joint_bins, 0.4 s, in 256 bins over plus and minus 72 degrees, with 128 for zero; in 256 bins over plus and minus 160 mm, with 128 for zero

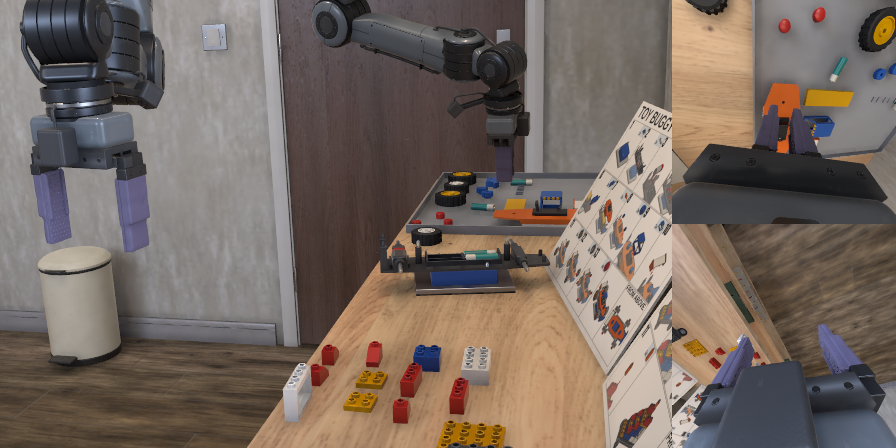R joints 2 8 34 99 18 -107 18, 358 -523 984, 0 0 -100, -94 -34 0, 94. L joints -35 6 12 114 -3 -86 25, 200 384 872, -11 19 -98, -47 85 22, 19. Torso joints 614. Base. Camera 1164 -918 1207, -72 65 -25, 68 73 -5

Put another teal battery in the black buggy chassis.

128 128 128 128 128 128 128 255 126 112 168 125 78 151 79 51 129 128 128 128
